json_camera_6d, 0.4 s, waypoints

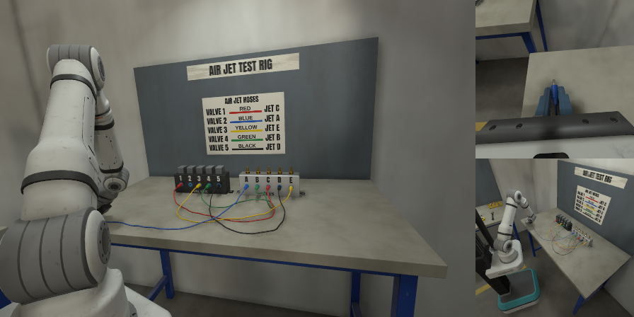R -558 214 855, -69 65 32, 23 -22 95, 13. Base. Camera 370, -6 -98 -21
{"arm": {"position": [-0.558, 0.214, 0.855], "rotation": [-0.686, -0.727, 0.002, 0.235, -0.218, 0.947], "gripper": 0.013}, "base": [0.000, 0.000, 0.000]}

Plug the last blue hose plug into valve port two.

{"arm": {"position": [-0.488, 0.135, 0.891], "rotation": [-0.526, -0.813, 0.251, 0.655, -0.199, 0.729], "gripper": 0.000}, "base": [0.000, 0.000, 0.000]}
